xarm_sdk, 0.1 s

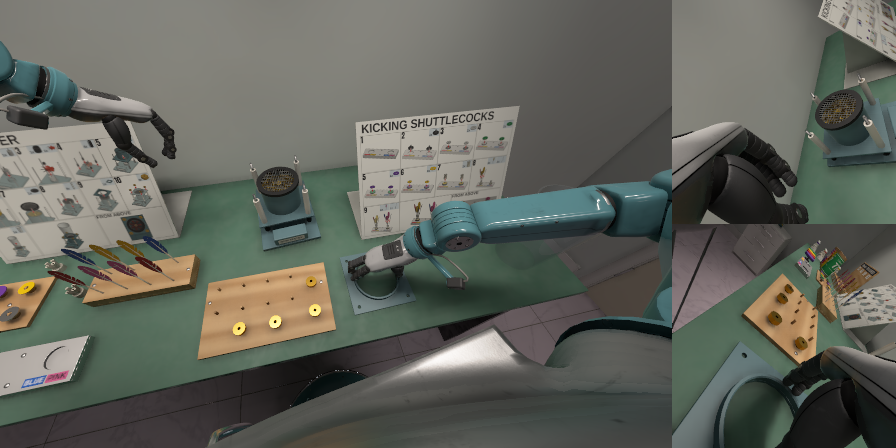R 340 -191 27, 9 -2 -100, 30 95 1, 94, tips 14 -7 124, 21 102 125, 4 101 126. L 634 190 253, 0 0 -100, -59 80 0, 19, tips 15 -30 125, 21 -64 126, 4 -64 125. Base. Head -19 53. Camera 155 -24 531, 57 -20 -80, -33 -95 0
right.set_servo_cartesian([340.0, -191.0, 26.6, 179.7, 5.1, 162.4])
right.set_gripper_position(834)
right.move_thumb(14.2, -7.4, 124.4)
right.move_index(20.8, 102.4, 125.3)
right.move_middle(3.7, 101.1, 125.5)
left.set_servo_cartesian([633.6, 189.5, 253.0, -180.0, 0.1, -143.6])
left.set_gripper_position(172)
left.move_thumb(15.0, -29.8, 124.5)
left.move_index(21.2, -64.3, 125.8)
left.move_middle(3.7, -64.1, 125.1)
base.move(0.0, 0.0, 0.0)
head.move(-19.0, 52.8)

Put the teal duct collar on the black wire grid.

right.set_servo_cartesian([339.8, -192.1, 23.1, 179.7, 5.0, 162.4])
right.set_gripper_position(850)
right.move_thumb(13.2, -16.5, 121.4)
right.move_index(21.8, 104.4, 124.3)
right.move_middle(3.7, 106.1, 124.5)
left.set_servo_cartesian([634.1, 189.2, 252.7, -179.9, 0.0, -143.6])
left.set_gripper_position(173)
left.move_thumb(15.0, -29.9, 124.5)
left.move_index(21.2, -64.7, 125.8)
base.move(0.0, -0.1, 0.0)
head.move(-18.8, 52.8)
